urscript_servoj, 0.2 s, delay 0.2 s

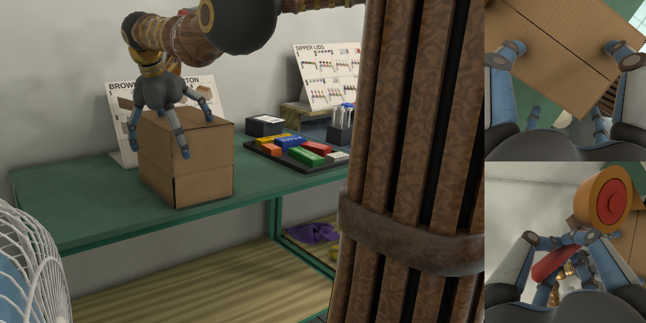R joints 64 43 -105 94 106 -29 151, 677 -3 1230, 35 88 -32, -71 4 -70, 17, tips 0 -18 175, 15 -14 173, 0 18 175, -15 14 173. L joints 9 -1 -16 92 20 -76 80, 584 79 998, 21 -36 -91, -30 -91 29, 189, tips 0 104 179, 104 -1 179, 0 -104 179, -105 0 179. Torso joints 763. Base. Camera -370 621 1296, 73 -60 -33, -63 -78 1
servoj([1.1150, 0.7476, -1.8361, 1.6395, 1.8561, -0.5132, 2.6372]) # right
rq_move(233) # right
set_thumb([0.000, -0.018, 0.175]) # right
set_index([0.015, -0.014, 0.173]) # right
set_middle([0.000, 0.018, 0.175]) # right
set_ring([-0.015, 0.014, 0.173]) # right
servoj([0.1592, -0.0176, -0.2866, 1.5993, 0.3436, -1.3278, 1.3900]) # left
rq_move(8) # left
set_thumb([0.000, 0.104, 0.179]) # left
set_index([0.104, -0.001, 0.179]) # left
set_middle([0.000, -0.104, 0.179]) # left
set_ring([-0.105, 0.000, 0.179]) # left
set_torso([0.763])
set_base([0.000, 0.000, 0.0000])

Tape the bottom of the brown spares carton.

servoj([1.1593, 0.6256, -1.7441, 1.6436, 1.6928, -0.6449, 2.6954]) # right
rq_move(253) # right
set_thumb([0.002, 0.003, 0.161]) # right
set_index([-0.006, 0.017, 0.159]) # right
set_middle([-0.006, -0.010, 0.154]) # right
set_ring([0.004, -0.016, 0.160]) # right
servoj([0.1577, -0.0154, -0.2882, 1.5981, 0.3380, -1.3318, 1.3961]) # left
rq_move(12) # left
set_thumb([0.000, 0.102, 0.180]) # left
set_index([0.093, -0.004, 0.182]) # left
set_base([0.000, 0.000, -0.0001])
